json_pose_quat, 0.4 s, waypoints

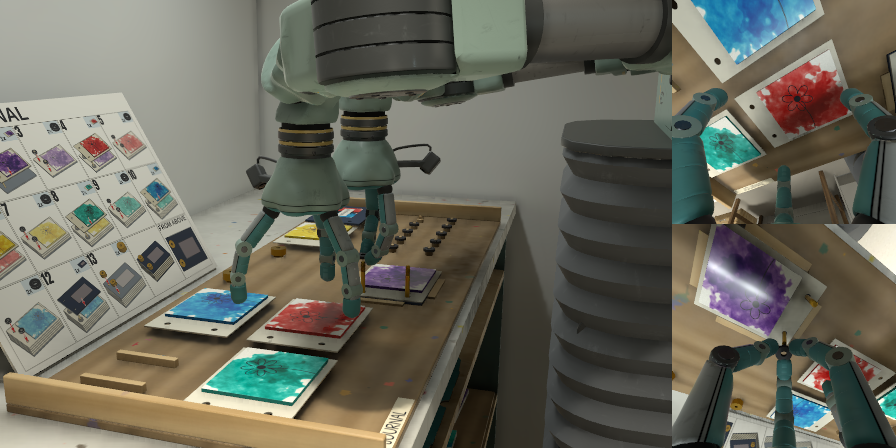R 457 57 70, 0 0 -100, 0 100 0, 14, tips 0 -16 146, 13 8 146, -13 8 146. L 477 215 68, 0 2 -100, 0 -100 -2, 131, tips 0 73 147, 64 -36 147, -63 -37 147. Base. Camera 201 937 325, 31 -92 -23, -95 -32 0
{"right": {"position": [0.457, 0.057, 0.070], "rotation": [0.001, 0.000, -1.000, 0.000], "gripper": 0.014, "thumb": [0.000, -0.016, 0.146], "index": [0.013, 0.008, 0.146], "middle": [-0.013, 0.008, 0.146]}, "left": {"position": [0.477, 0.215, 0.068], "rotation": [0.008, -1.000, -0.001, -0.002], "gripper": 0.131, "thumb": [0.000, 0.073, 0.147], "index": [0.064, -0.036, 0.147], "middle": [-0.063, -0.037, 0.147]}, "base": [0.000, 0.000, 0.000]}

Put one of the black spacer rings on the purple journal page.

{"right": {"position": [0.457, 0.057, 0.065], "rotation": [0.002, 0.000, -1.000, 0.000], "gripper": 0.000, "thumb": [0.000, -0.012, 0.145], "index": [0.006, 0.005, 0.143], "middle": [-0.006, 0.005, 0.143]}, "left": {"index": [0.064, -0.037, 0.147]}}
